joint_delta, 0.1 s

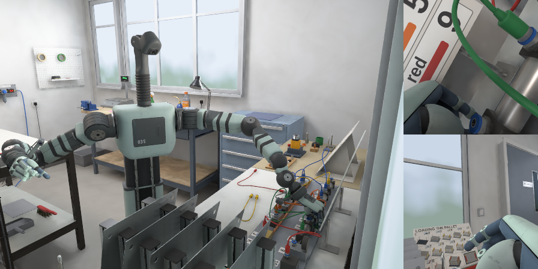R joints 148 125 59 120 39 -10 -53, 446 -388 319, 56 72 -41, 81 -37 46, 17, tips 12 19 105, 13 60 105, 5 37 62, -8 34 55. L joints 89 52 58 62 24 23 -56, 630 508 38, 14 21 -97, -89 -41 -22, 3, tips 10 -27 105, 13 -48 106, 6 -37 54, -8 -35 49. Torso joints 788. Base. Camera 1324 -255 632, -89 38 -25, 39 92 -1

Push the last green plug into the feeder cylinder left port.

R500500501500500500500499t500500500i499500500m500500500r500500500 L513508500516511506500497t504482494i503516494m500499498r500500500 B500500500
